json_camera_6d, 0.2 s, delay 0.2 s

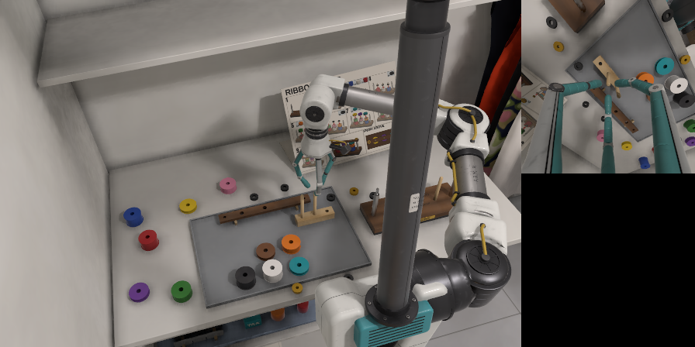R 159 38 1348, 7 71 70, -81 45 -37, 29, tips 0 -21 199, 18 11 199, -18 11 199. Base. Camera 1133, -7 -71 -70
{"arm": {"position": [0.159, 0.038, 1.348], "rotation": [0.579, 0.546, -0.606, -0.813, 0.446, -0.375], "gripper": 0.029, "thumb": [0.000, -0.021, 0.199], "index": [0.018, 0.011, 0.199], "middle": [-0.018, 0.011, 0.199]}, "base": [0.000, 0.000, 0.000]}

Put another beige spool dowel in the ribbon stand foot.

{"arm": {"position": [0.162, 0.086, 1.393], "rotation": [0.579, 0.546, -0.606, -0.813, 0.446, -0.375], "gripper": 0.029, "thumb": [0.000, -0.021, 0.199], "index": [0.019, 0.011, 0.199], "middle": [-0.018, 0.011, 0.199]}, "base": [0.000, 0.000, 0.000]}
